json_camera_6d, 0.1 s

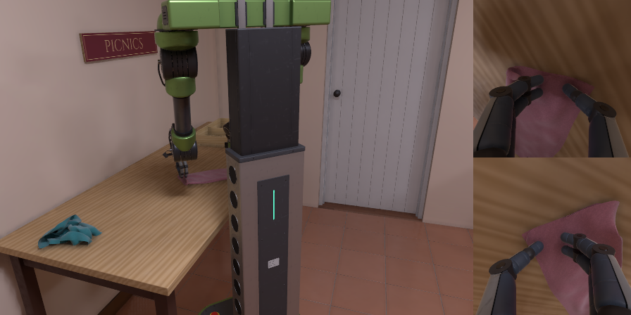R -12 44 1928, 5 96 28, 2 28 -96, 26, tips 0 -22 146, 12 21 146, -12 21 147. L -281 88 1838, 16 99 5, -45 2 89, 29, tips 0 25 146, 12 -21 147, -12 -21 147. Base. Camera 726, -3 -94 -34
{"right": {"position": [-0.012, 0.044, 1.928], "rotation": [0.999, -0.052, 0.009, 0.023, 0.276, -0.961], "gripper": 0.026, "thumb": [0.000, -0.022, 0.146], "index": [0.012, 0.021, 0.146], "middle": [-0.012, 0.021, 0.147]}, "left": {"position": [-0.281, 0.088, 1.838], "rotation": [-0.880, 0.166, -0.445, -0.448, 0.022, 0.894], "gripper": 0.029, "thumb": [0.000, 0.025, 0.146], "index": [0.012, -0.021, 0.147], "middle": [-0.012, -0.021, 0.147]}, "base": [0.000, 0.000, 0.000]}

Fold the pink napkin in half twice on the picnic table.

{"right": {"position": [-0.012, 0.048, 1.929], "rotation": [0.998, -0.016, -0.066, -0.056, 0.335, -0.941], "gripper": 0.027, "thumb": [0.000, -0.023, 0.145], "index": [0.012, 0.022, 0.147], "middle": [-0.012, 0.021, 0.147]}, "left": {"position": [-0.281, 0.089, 1.838], "rotation": [-0.880, 0.165, -0.445, -0.447, 0.025, 0.894], "gripper": 0.031, "thumb": [0.000, 0.027, 0.147], "index": [0.012, -0.022, 0.147], "middle": [-0.012, -0.022, 0.147]}, "base": [0.000, 0.000, 0.000]}
